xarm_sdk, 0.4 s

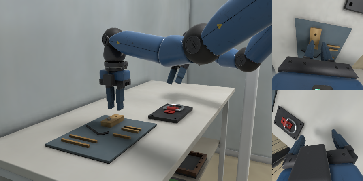R 585 -392 934, 21 42 -89, 63 -75 -20, 94. L 664 25 914, 0 0 -100, -100 6 0, 26. Camera 240 760 1159, 42 -88 -22, -91 -43 0
right.set_servo_cartesian([584.6, -392.3, 933.7, -167.0, -24.6, 34.6])
right.set_gripper_position(850)
left.set_servo_cartesian([664.2, 24.6, 914.4, 179.9, 0.1, -93.6])
left.set_gripper_position(234)

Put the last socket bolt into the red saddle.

right.set_servo_cartesian([584.7, -392.4, 933.6, -167.0, -24.6, 34.6])
left.set_servo_cartesian([678.4, 46.0, 902.6, 180.0, 0.2, -93.6])
